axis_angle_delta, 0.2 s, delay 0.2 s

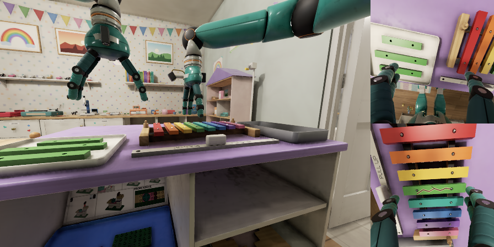R 566 -225 866, 0 0 -100, 99 -13 0, 126, tips 0 -76 145, 12 74 147, -12 74 147. L 529 13 913, 0 0 -100, 0 -100 0, 126, tips 0 75 145, 12 -74 147, -12 -74 147. Camera 171 -35 882, 92 -38 -13, -38 -93 0

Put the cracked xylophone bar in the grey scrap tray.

right position: 0.6 0.0 0.0; rotation: -0.06 -0.33 0.94 0.3; thumb: 0.0 0.0 0.0; index: 0.0 0.0 0.0; middle: 0.0 0.0 0.0
left position: 0.0 0.0 0.0
